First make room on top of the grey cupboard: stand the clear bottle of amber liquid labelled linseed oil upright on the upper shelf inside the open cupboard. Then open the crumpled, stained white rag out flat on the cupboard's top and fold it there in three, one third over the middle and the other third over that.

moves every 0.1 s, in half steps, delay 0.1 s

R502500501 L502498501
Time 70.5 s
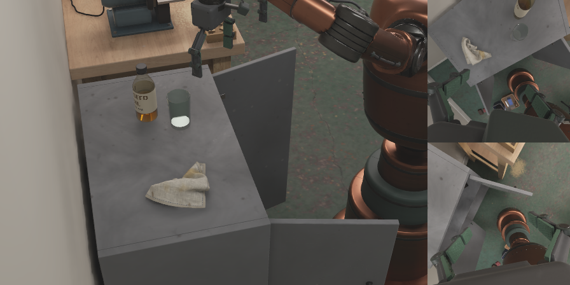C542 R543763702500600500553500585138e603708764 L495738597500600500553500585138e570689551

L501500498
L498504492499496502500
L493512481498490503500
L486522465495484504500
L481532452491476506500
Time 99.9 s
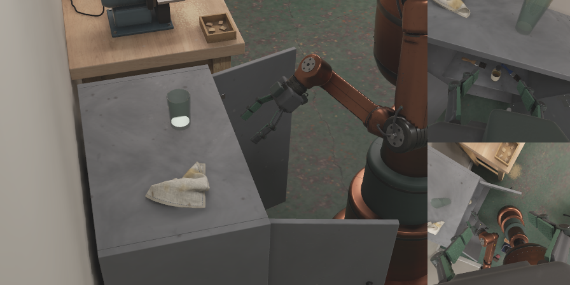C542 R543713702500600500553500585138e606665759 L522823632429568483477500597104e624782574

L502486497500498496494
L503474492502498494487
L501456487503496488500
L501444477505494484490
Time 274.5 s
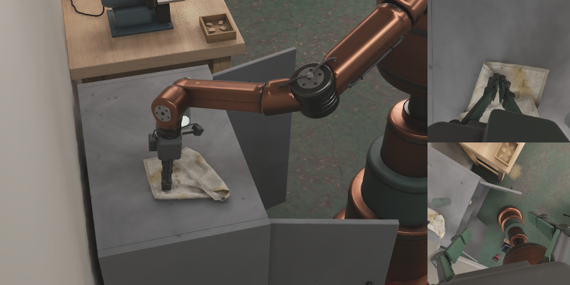C542 R543713702500600500553500585138e606665759 L461814563489599498485500599005e555729552

hold
hold
L502498501
hold
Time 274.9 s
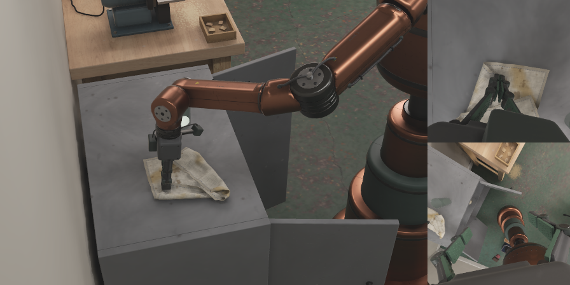C542 R543713702500600500553500585138e606665759 L461814563489599498485500599000e555729552

hold
hold
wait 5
L500492500
L500484500500500500528
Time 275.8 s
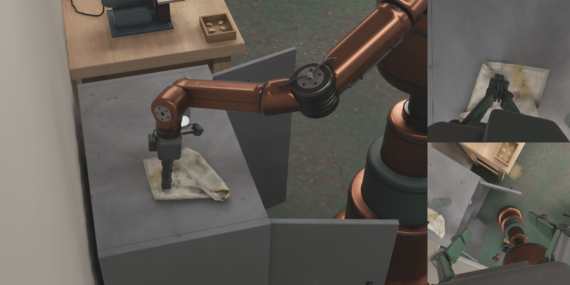C542 R543713702500600500553500585138e606665759 L461814563489599498485500599000e555728552

L500478500
L502478501
L503484499
L501490498
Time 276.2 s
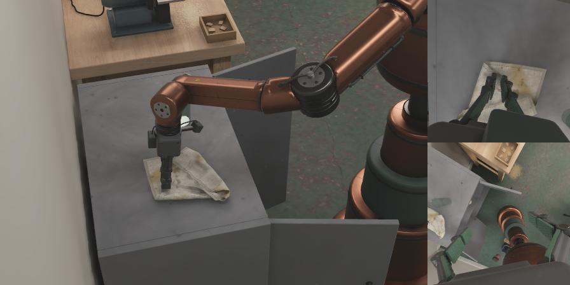C542 R543713702500600500553500585138e606665759 L461810563489599498485500599027e555727551

L501494498
hold
hold
hold
L503502499
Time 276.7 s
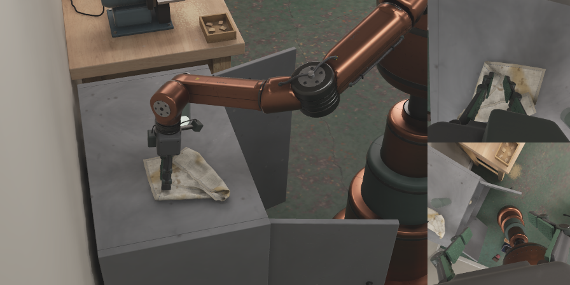C542 R543713702500600500553500585138e606665759 L461810563489599498485500599028e555727551

L501506498
L502510497
L501510498
L503510499
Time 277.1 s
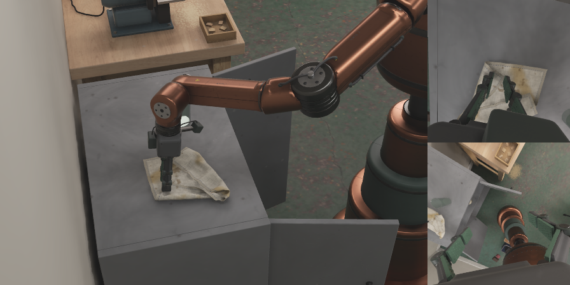C542 R543713702500600500553500585138e606665759 L461811562489599498485500599028e555727551

L503510499
hold
hold
hold
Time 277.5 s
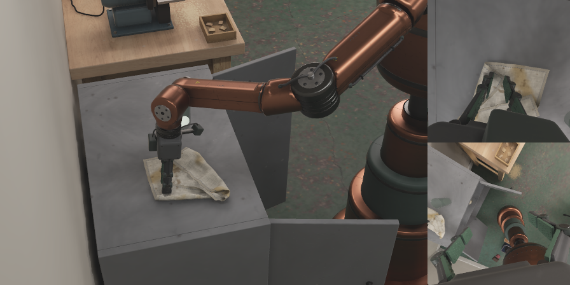C542 R543713702500600500553500585138e606665759 L461813562489599498485500599028e555728551

hold
L502502501
L502504501
L500506500
L500504500
L500506500
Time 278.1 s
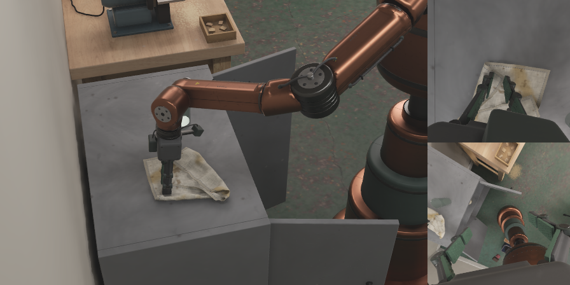C542 R543713702500600500553500585138e606665759 L461813562489599498485500599028e555728552

hold
hold
hold
hold
L503506499500500500493
